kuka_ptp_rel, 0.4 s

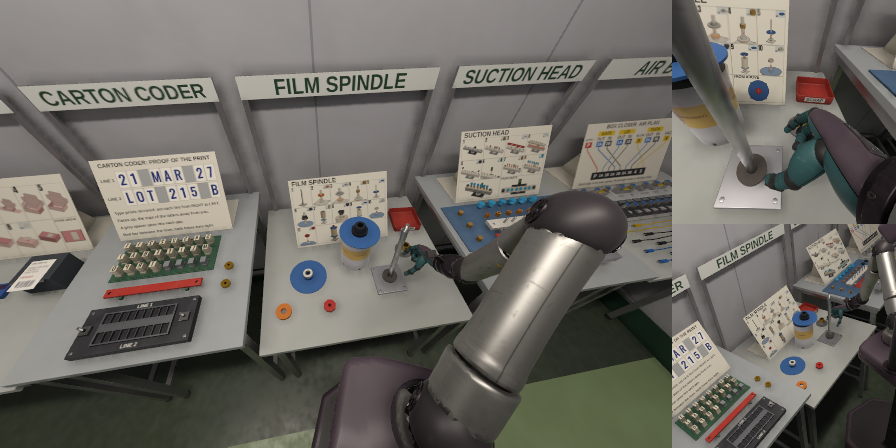R joints 25 49 7 111 99 37 -107, 528 12 95, -4 54 -84, 100 9 1, 50, tips 15 2 124, 15 91 126, 6 43 74, -10 40 66, -21 40 59. Torso joints 663. Base. Head 13 48. Camera 19 170 827, 65 15 -74, 22 -98 0

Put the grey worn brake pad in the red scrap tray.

PTP_REL {A1 -2.81, A2 6.02, A3 0.75, A4 1.80, A5 12.01, A6 0.42, A7 -13.52}
SET_little({little_x -0.4, little_y -1.1, little_z 0.7})
